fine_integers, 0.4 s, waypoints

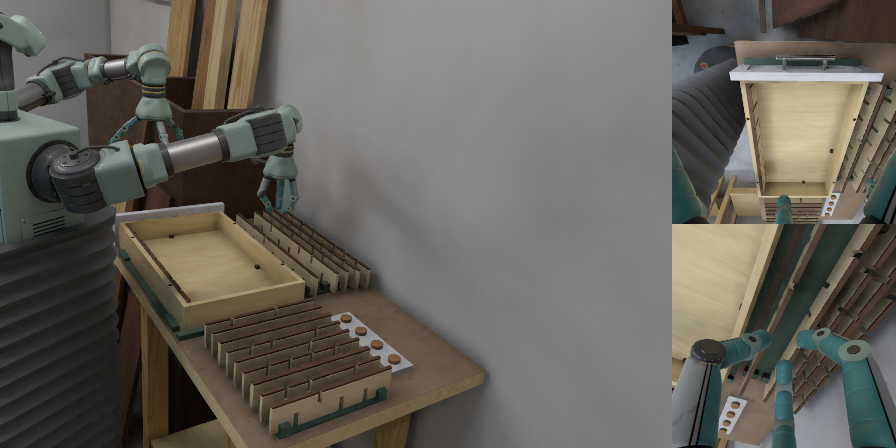R 597 -291 162, 0 0 -100, 87 -50 0, 30, tips 0 -23 147, 20 11 147, -20 12 146. L 476 52 266, 0 0 -100, 100 9 0, 142, tips 0 109 127, 95 -55 129, -95 -55 129. Base. Camera -638 -1131 715, 82 44 -37, 50 -86 11
59702,-29069,16210,-27184,-15683,42,2977,0,-2294,14659,1964,1149,14672,-1974,1175,14642,47645,5192,26600,21204,23157,62,14210,0,10916,12705,9488,-5488,12902,-9490,-5484,12902,0,0,0

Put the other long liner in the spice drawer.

60280,-29326,16281,-26635,-16671,-17,2978,0,-2308,14661,1978,1113,14704,-1976,1174,14713,47630,5193,26604,21178,23181,63,14210,0,10930,12690,9573,-5547,12802,-9575,-5543,12802,1,3,0
